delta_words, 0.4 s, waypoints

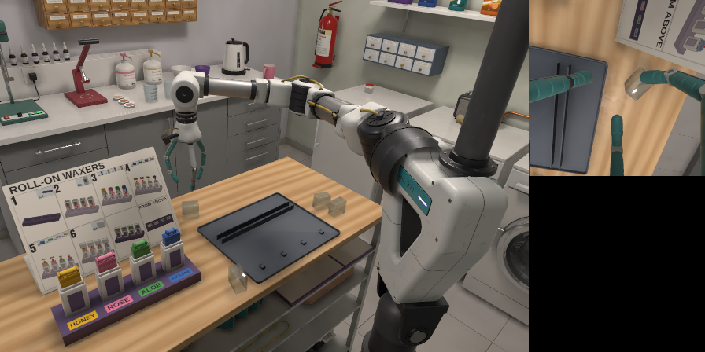R -200 623 1041, 0 100 0, -41 0 91, 64, tips 0 -39 200, 33 19 200, -33 19 199. Base. Camera 811, 3 49 87, 100 -6 0

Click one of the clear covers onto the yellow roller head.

R left 9 down 49 away 66 cw 11 open 1t500500500i500500500m500500500 B500500500
